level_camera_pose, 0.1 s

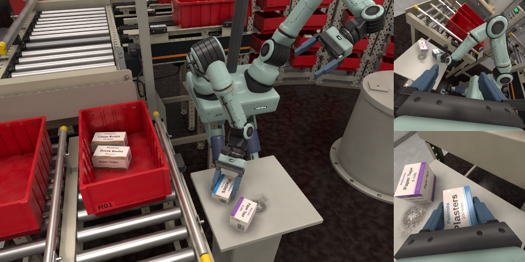R 97 766 667, -30 70 -65, -91 0 42, 63. L 356 371 855, -81 55 -19, -44 -37 82, 94. Camera 787, 0 60 80, 100 0 0
R524692417470570435409500542063 L589593464419555481456463582094

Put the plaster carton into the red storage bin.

R524691417470570435409500542054
